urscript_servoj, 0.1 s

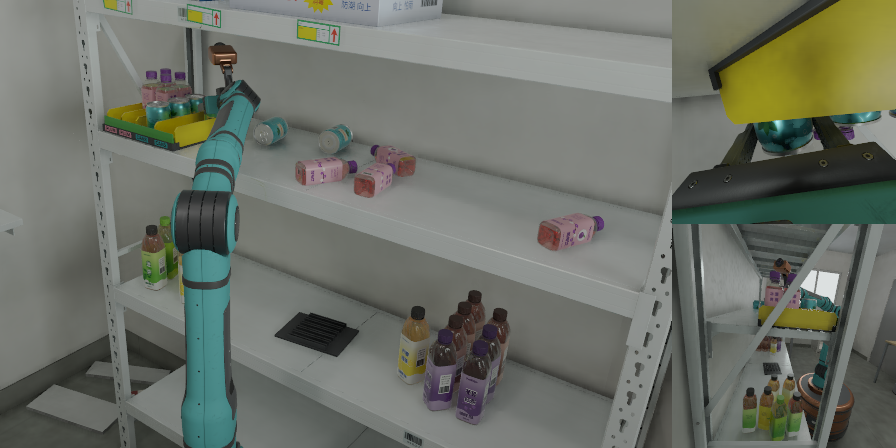R joints -23 -2 85 48 36 -50, 720 386 586, 61 73 -30, -77 64 0, 71. Base. Camera -874 -625 1043, 85 33 -40, 38 -92 5
servoj([-0.4022, -0.0319, 1.4838, 0.8386, 0.6269, -0.8809])
rq_move(91)
set_base([0.000, 0.000, 0.0000])

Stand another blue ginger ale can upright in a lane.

servoj([-0.3956, -0.0444, 1.4844, 0.8317, 0.6402, -0.8728])
